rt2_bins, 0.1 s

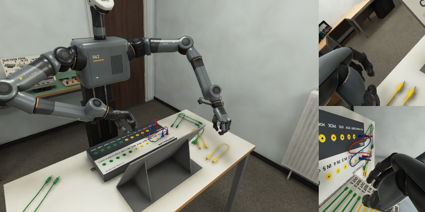R 384 -31 189, 70 25 -67, -34 94 0, 24, tips 17 26 123, 25 67 125, 6 67 125, -13 40 66. L 663 343 166, 6 -5 -100, -96 29 -7, 7, tips 17 -30 107, 25 -63 109, 6 -43 75, -13 -40 67. Base. Camera 1104 -448 763, -68 57 -46, 63 77 2

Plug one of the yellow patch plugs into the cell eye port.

0 128 128 128 128 128 128 191 128 128 128 128 128 128 128 128 128 128 128 128 127 126 114 130 130 133 232 128 128 128 128 128 128 128 128 128 128 128 128 128 128 128
